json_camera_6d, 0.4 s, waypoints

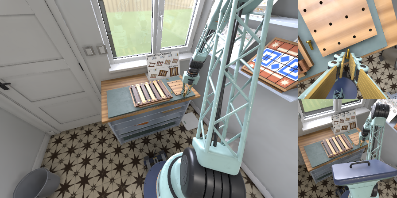R 355 -45 994, 0 68 73, 98 16 -14, 14. Camera 749, 0 -68 -74
{"arm": {"position": [0.355, -0.045, 0.994], "rotation": [0.214, -0.717, 0.663, 0.977, 0.159, -0.143], "gripper": 0.014}}

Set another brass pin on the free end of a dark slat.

{"arm": {"position": [0.343, -0.071, 0.991], "rotation": [0.551, -0.614, 0.565, 0.835, 0.407, -0.371], "gripper": 0.000}}
